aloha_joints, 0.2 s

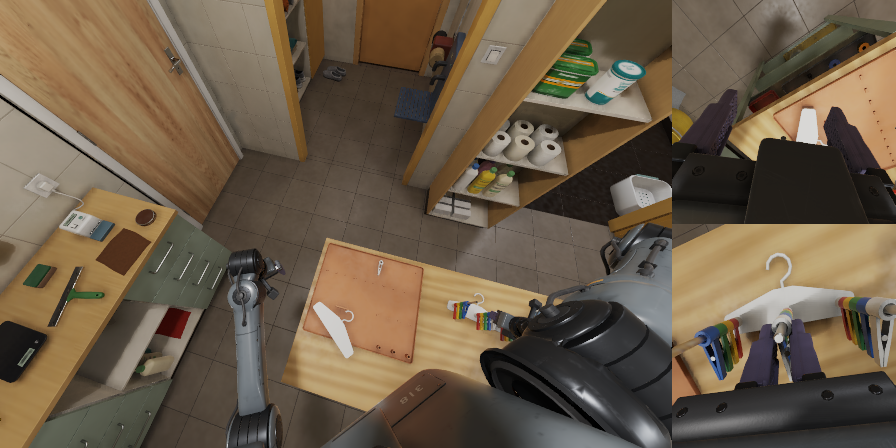R joints -4 76 -115 92 41 -29 -40, -70 -555 146, 16 -24 -96, -83 -56 0, 18. L joints 8 -3 -19 92 -2 -100 21, 453 96 266, 0 0 -100, 0 -100 0, 94. Torso joints 773. Base. Camera 211 -30 1043, 35 -21 -91, -51 -86 0
[0.131, -0.052, -0.335, 1.601, -0.036, -1.743, 0.374, 1.00, -0.077, 1.322, -2.000, 1.602, 0.707, -0.503, -0.700, 0.19, 0.773, 0.000, 0.000, 0.000]

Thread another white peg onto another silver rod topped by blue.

[0.131, -0.052, -0.334, 1.602, -0.036, -1.743, 0.374, 1.00, -0.078, 1.323, -2.000, 1.602, 0.707, -0.503, -0.700, 0.35, 0.772, 0.000, 0.000, 0.000]
